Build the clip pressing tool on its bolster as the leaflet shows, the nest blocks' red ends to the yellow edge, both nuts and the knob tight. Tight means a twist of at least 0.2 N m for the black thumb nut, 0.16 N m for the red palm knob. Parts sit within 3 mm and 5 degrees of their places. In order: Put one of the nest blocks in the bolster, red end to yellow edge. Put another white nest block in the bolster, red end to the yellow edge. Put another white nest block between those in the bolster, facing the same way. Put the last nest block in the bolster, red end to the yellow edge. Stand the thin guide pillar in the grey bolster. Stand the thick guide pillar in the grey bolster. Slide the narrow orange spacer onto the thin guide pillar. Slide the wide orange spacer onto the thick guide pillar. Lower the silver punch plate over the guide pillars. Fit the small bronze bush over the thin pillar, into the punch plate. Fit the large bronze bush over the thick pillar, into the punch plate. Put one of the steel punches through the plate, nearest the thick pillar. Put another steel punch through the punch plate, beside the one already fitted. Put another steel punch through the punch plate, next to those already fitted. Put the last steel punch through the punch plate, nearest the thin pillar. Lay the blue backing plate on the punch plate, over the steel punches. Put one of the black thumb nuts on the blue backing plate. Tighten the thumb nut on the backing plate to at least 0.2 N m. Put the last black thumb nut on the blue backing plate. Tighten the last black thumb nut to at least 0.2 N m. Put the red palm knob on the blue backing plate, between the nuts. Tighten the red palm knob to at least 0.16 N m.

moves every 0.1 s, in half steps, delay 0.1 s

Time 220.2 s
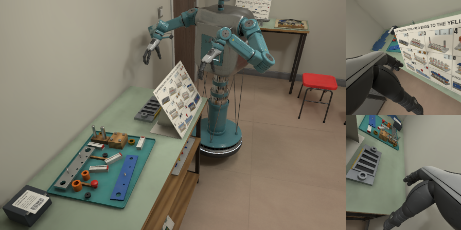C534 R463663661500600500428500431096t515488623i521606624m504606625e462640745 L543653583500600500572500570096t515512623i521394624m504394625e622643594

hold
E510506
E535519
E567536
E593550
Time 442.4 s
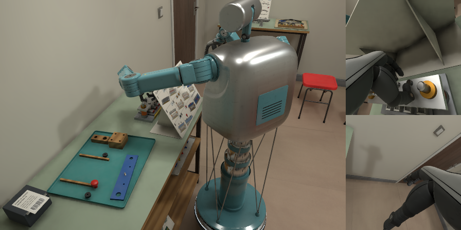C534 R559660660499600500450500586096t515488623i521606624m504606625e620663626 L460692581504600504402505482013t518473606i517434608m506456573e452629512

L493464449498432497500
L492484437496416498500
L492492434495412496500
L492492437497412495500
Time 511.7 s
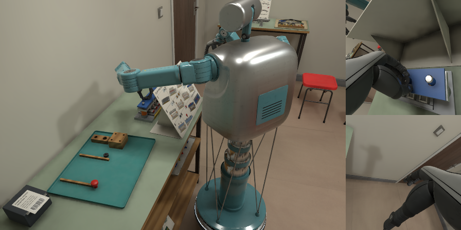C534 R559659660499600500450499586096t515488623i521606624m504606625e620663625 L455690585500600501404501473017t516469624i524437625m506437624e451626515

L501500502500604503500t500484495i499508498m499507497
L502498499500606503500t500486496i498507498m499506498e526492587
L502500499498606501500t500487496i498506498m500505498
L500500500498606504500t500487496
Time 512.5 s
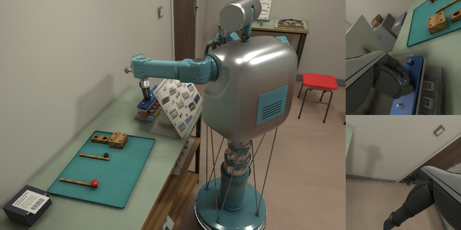C534 R559660660499600500450500586096t515488623i521606624m504606625e620663626 L455690586501600501465500594018t516469624i523436625m506437624e460624544

hold
Lt500483495
Lt500488496i499506498m500505498
L499500498501496502500t500496499i500502499m500502499
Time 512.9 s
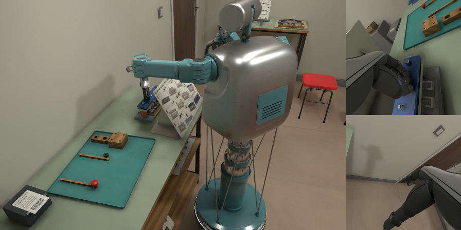C534 R559659660499600500450499586096t515488623i521606624m504606625e620663626 L455690586501600500469500595018t515469624i524437625m506437625e460624545

L500500500501486502500t500501500i500499500m500499500
L500500500500454500500i500498500
L500500500500422500500t501501500i500498500m500498500
L499500498500406500500t501502500i500498500m500498500e486506473
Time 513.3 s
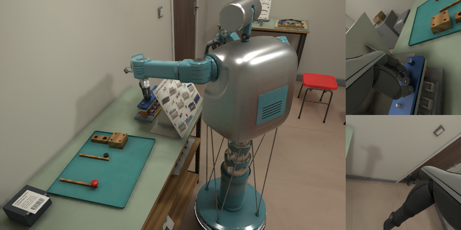C534 R559659660499600500450499586096t515488623i521606624m504606625e620663626 L455690585500600501448500585021t515471624i524435625m506436625e460625544

L499500498500402500500t501502500i500498500m500497500
L499500498500400500500t501502500
L500502500502402499500e474502425
L500500500502402499500t500501500i500499500m500499500
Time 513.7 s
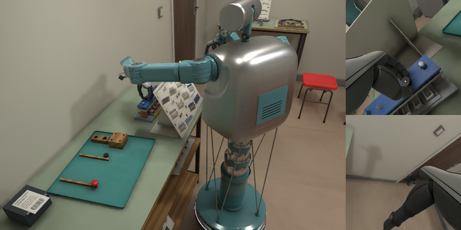C534 R559660660499600500450500586096t515488623i521606624m504606625e620663625 L455690585499600500402499520026t516474624i524433625m506433625e455626531

L500498500502402499500
L500498500502402499500t499501500m500499500
L500500500502402499500e488486405
L500500500502402499500i500499500
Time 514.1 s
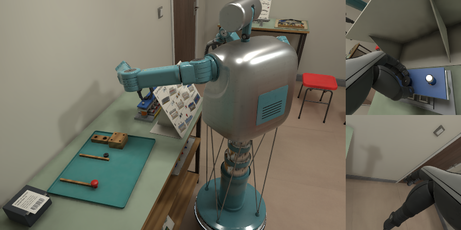C534 R559659660499600500450500586096t515488623i521606624m504606625e620663625 L455690585499600499409499458028t515474624i524432625m506432625e452626516

L500498500502402499500
L502500499503410500500
L502500499501418502500
L503500500502438499500
